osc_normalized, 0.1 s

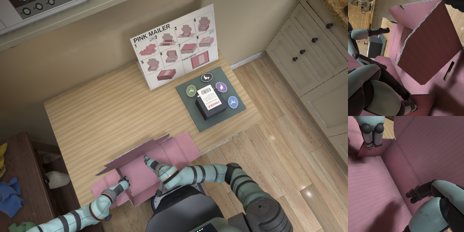R 338 11 937, -3 -2 -100, 90 43 -4, 81, tips 13 -11 103, 18 89 104, 3 90 105. L 352 168 919, 47 1 -88, -4 100 -1, 0, tips 12 -34 104, 14 -42 105, 5 -38 53. Base. Camera 262 -54 1940, 24 -12 -96, -45 -89 0

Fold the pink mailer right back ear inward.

[0.007, -0.072, 0.024, -0.001, -0.005, 0.092, -1.00, 0.000, 0.000, 0.000, 0.000, 0.000, 0.000, 0.000, 0.000, 0.000, 0.000, 0.000, 0.000, 0.000, 0.000, 0.000, 1.00, 0.000, 0.000, 0.000, 0.000, 0.000, 0.000, 0.000, 0.000, 0.000, 0.000, 0.000, 0.000]
